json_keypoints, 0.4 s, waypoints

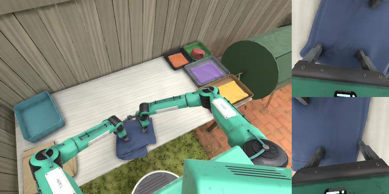R 547 -53 21, 0 17 -99, 100 1 0, 96. L 545 71 23, 0 -17 -98, -100 -1 0, 96. Base. Camera 161 115 1067, 47 -25 -85, -44 -90 2
{"right": {"points": [547.3, -73.3, 139.2, 489.3, -53.0, 20.9, 605.2, -52.3, 21.0]}, "left": {"points": [544.3, 91.6, 141.4, 486.8, 70.4, 23.1, 602.5, 71.2, 23.3]}, "base": [0.0, 0.0, 0.000]}

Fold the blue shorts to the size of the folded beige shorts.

{"right": {"points": [537.6, -71.6, 138.6, 477.1, -63.4, 20.1, 590.6, -39.7, 20.5]}, "left": {"points": [501.9, 90.6, 140.1, 449.8, 58.3, 21.8, 563.0, 82.1, 22.1]}, "base": [-0.1, 0.0, 0.000]}
